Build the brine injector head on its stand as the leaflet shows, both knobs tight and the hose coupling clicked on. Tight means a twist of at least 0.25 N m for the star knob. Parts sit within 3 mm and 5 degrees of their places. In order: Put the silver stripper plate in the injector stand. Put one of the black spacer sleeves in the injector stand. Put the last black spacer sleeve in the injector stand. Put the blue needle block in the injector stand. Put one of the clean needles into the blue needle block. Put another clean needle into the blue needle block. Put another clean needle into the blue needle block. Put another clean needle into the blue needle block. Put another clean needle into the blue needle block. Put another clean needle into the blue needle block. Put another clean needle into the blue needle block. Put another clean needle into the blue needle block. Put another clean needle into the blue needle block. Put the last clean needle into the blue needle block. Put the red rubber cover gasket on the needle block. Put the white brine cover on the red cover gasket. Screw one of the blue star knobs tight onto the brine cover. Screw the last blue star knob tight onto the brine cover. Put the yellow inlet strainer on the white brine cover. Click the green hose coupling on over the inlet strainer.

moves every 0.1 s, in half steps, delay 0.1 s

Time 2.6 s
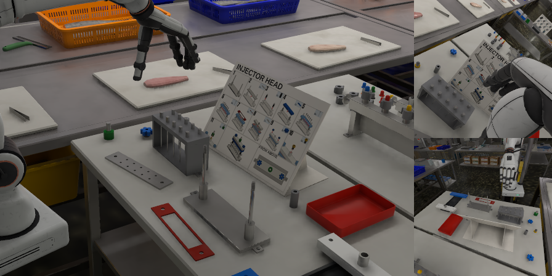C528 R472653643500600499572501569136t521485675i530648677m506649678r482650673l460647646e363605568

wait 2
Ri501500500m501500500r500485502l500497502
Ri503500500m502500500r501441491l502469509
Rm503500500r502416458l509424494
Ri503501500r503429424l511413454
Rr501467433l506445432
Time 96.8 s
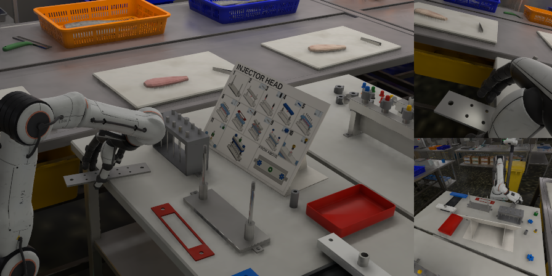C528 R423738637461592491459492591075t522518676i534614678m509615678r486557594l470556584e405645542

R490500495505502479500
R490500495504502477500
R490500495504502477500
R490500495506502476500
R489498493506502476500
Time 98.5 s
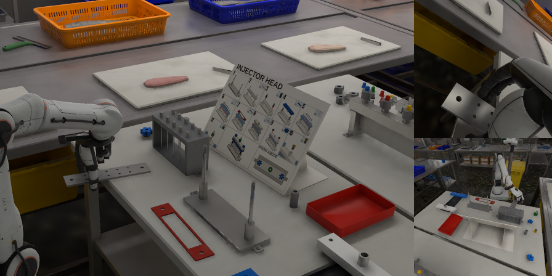C528 R420740636500600500461500592075t522518676i534614678m509615678r486557594l470556584e390642523

hold
Rt500503500i500497500m500498500
Rt500505500i500495500m500495500
Rt500505500
Rt500504500i500495500m500495500
Rt500504500i500496500m500495500
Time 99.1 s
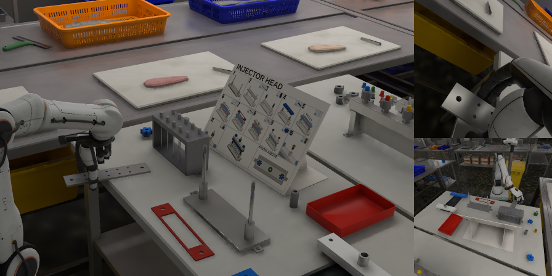C528 R420740637500600500461500592066t522523676i534609678m509610678r486557594l470556584e390642523

Ri500496500m500495500
Rt499503500i500496500m500495500
Rt499503500i500496500m500495500
Rt500504500i500496500m500496500
Rt500504500i500501500m500501500
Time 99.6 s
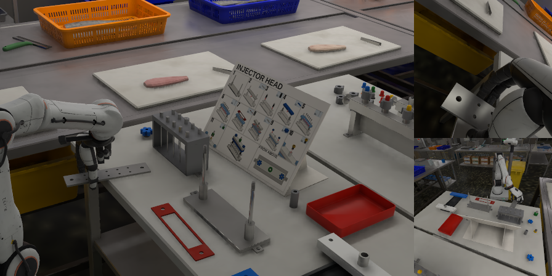C528 R420740637500600500461500592055t521527676i534603678m509603678r486557594l470556584e390642523

Rt500499500i500501500m500499500
Rt501507499i500497500m500496499r500500498l500500499
Rt501516497i499492499m500491498r500500496l500500496
Rt502522496i499489498m500489497l501500496
Rr500500496l501501496
Rt501522496i499489498m499488497r499500496l501501496
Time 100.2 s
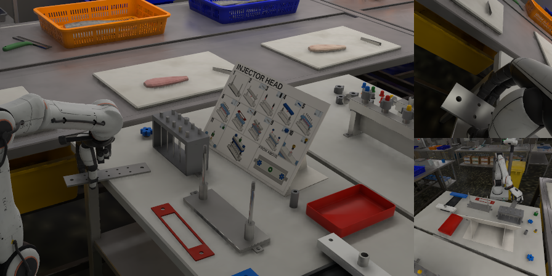C528 R420740636500600500461500592050t521531676i533601678m509601678r486557590l470556581e390642523

Rr499500496
Rr500501496l500501497
Rt501519496i499487498m500492498r500501496l500501497
R499496498502500499500i499487498m500495500r500501496l500501497
Rt501515496i499486497m500496499r500501496l500501497
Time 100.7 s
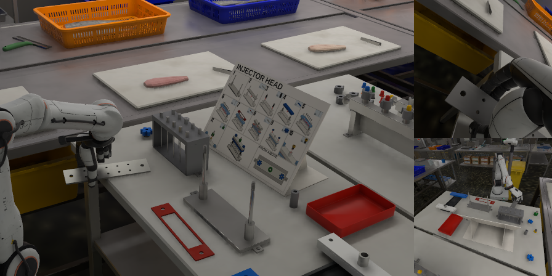C528 R420740636500600500461500592032t522540675i533597677m508589675r486558584l470558576e390642523

Rt501518495i499486497m500496499l500501497
Rt501520495m500496499r499502498
Rm500497500l500501499
hold
Ri498489498r500502499
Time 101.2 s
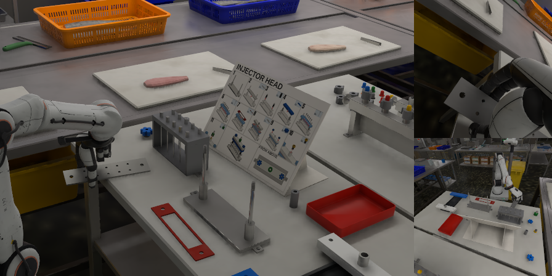C528 R420740636501600501461500592030t521539676i534594677m508586675r486560580l469559572e390642523

R502496499
R502492499501500502500
R502490499500500504500
R502486499498498505500t502520495i499488498m500497499
R504484499497498508500i499490498m500496499
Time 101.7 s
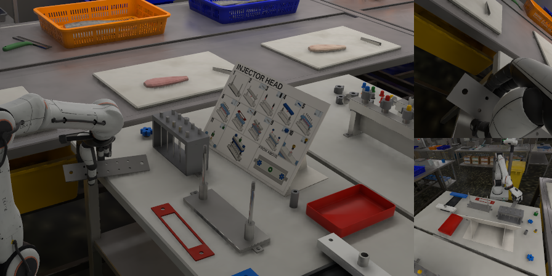C528 R420739636499600500461500592018t522548674i533589676m508584675r486561579l469560572e390642523

R504482499497500508500
R504484499498500507500t501513497i499491499m500497500
R503484501498500507500t501515496m500498500
R503486501497500508500m500498500
R502488499t502517495i499490498m500497500
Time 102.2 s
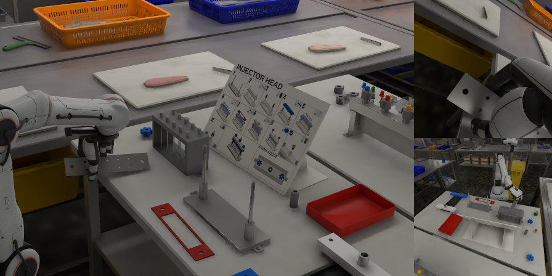C528 R420736637493600497461500592014t521547675i533587677m508579674r486561579l469560572e392642525

R502492499500498504500
hold
hold
hold
R499498498500500500500
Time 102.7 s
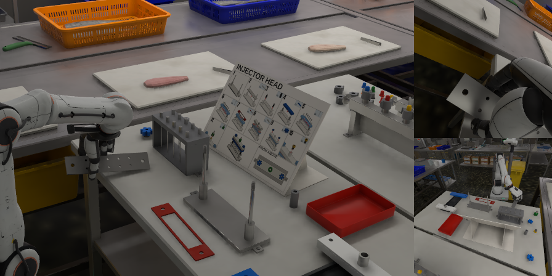C528 R421735637491600496461500592013t521547675i533586677m508577674r486561579l469560572e392642527

R499500498
R499504498502498499500
R499506498503498497500
R497506499503500497500
R497508499503500497500
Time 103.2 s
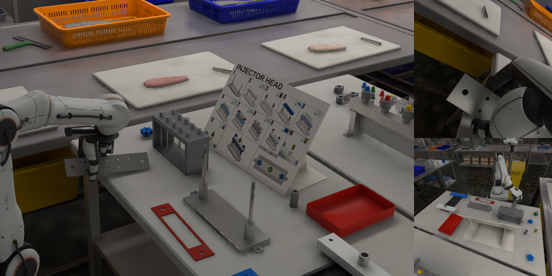C528 R420736637494600497461500592013t520547676i533586677m508577674r486561579l469560572e392642526

R497508497503498497500
R497508497503498497500
R497506499503500497500
R497506499503500497500
R499504496501498497500
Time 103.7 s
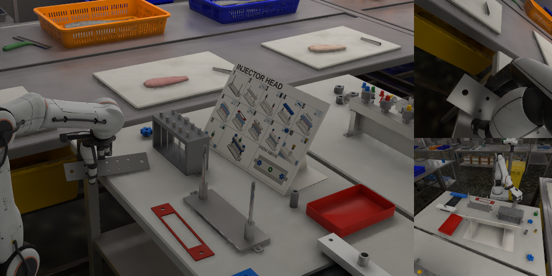C528 R420739637500600500462500592013t520547676i533586677m508577674r486561579l469560572e390642523

R499502498
hold
R499498498501500502500
hold
hold
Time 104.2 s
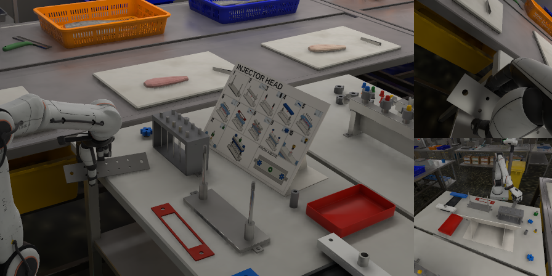C528 R420740637502600501462500592013t520547676i533585677m508577674r486561579l469560572e390642522

Rt502514496i499493498
Rt501505499i500498499
Rt500499500i500501500m500501500
Rt500499500m500502500
Rt500498500i500502500m500503500
Rt500499499i500502500m500503500
Rt501499499
Rt501501499
